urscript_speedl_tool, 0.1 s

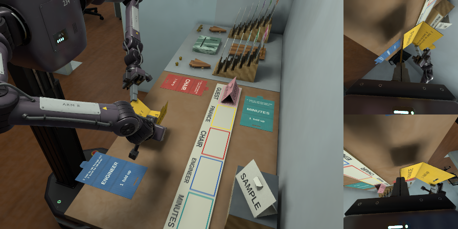R -60 658 669, 16 68 72, -94 -13 33, 1. L -153 644 826, 7 34 -94, 63 -74 -22, 1. Base. Camera 783, 0 66 75, 100 0 0

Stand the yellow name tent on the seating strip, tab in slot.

speedl(in_tool([0.031, -0.027, 0.037, 0.51, 0.00, -0.53]), a=5) # right
rq_move(255) # right
speedl(in_tool([0.059, 0.055, 0.039, 0.31, 0.00, -0.51]), a=5) # left
rq_move(255) # left
set_base([0.000, 0.000, 0.00])
